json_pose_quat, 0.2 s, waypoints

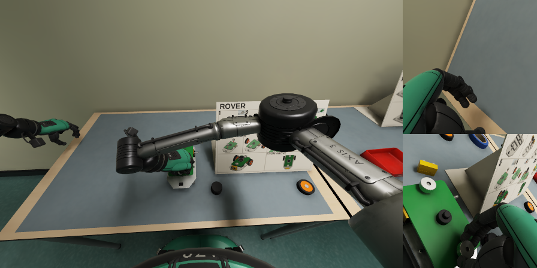R 353 66 902, 0 0 -100, 53 -85 0, 19, tips 14 29 125, 24 63 125, 5 63 125, -10 43 56, -22 42 51. L 540 593 870, 13 26 -96, -90 44 0, 37, tips 15 -21 124, 23 -72 125, 7 -72 125, -10 -40 66, -22 -39 59. Base. Head -2 42. Camera 118 -2 1341, 68 -2 -73, -3 -100 0
{"right": {"position": [0.353, 0.066, 0.902], "rotation": [0.000, 0.962, 0.273, 0.000], "gripper": 0.019, "thumb": [0.014, 0.029, 0.125], "index": [0.024, 0.063, 0.125], "middle": [0.005, 0.063, 0.125], "ring": [-0.010, 0.043, 0.056], "little": [-0.022, 0.042, 0.051]}, "left": {"position": [0.540, 0.593, 0.870], "rotation": [0.127, -0.524, 0.839, 0.077], "gripper": 0.037, "thumb": [0.015, -0.021, 0.124], "index": [0.023, -0.072, 0.125], "middle": [0.007, -0.072, 0.125], "ring": [-0.010, -0.040, 0.066], "little": [-0.022, -0.039, 0.059]}, "base": [0.000, 0.000, 0.000], "head": [-0.030, 0.742]}

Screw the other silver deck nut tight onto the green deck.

{"right": {"position": [0.354, 0.064, 0.899], "rotation": [-0.001, 0.960, 0.281, -0.004], "thumb": [0.014, 0.028, 0.125], "index": [0.024, 0.064, 0.125], "middle": [0.005, 0.064, 0.125]}, "left": {"thumb": [0.015, -0.020, 0.124], "index": [0.023, -0.073, 0.126], "middle": [0.006, -0.073, 0.125], "little": [-0.022, -0.039, 0.060]}}
